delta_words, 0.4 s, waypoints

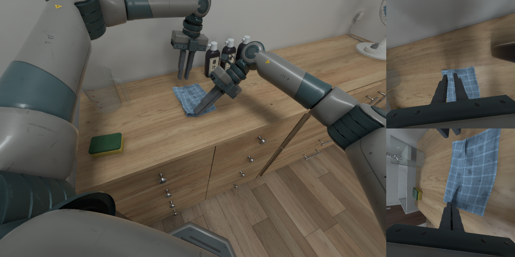R 20 429 441, -68 69 -25, 65 72 23, 2. L -44 389 615, -22 97 -8, 91 23 33, 19. Camera 455, 0 77 63, 100 0 0

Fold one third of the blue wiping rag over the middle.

R right 1 near 1 open 2 L right 1 up 2 away 1 tipright 2
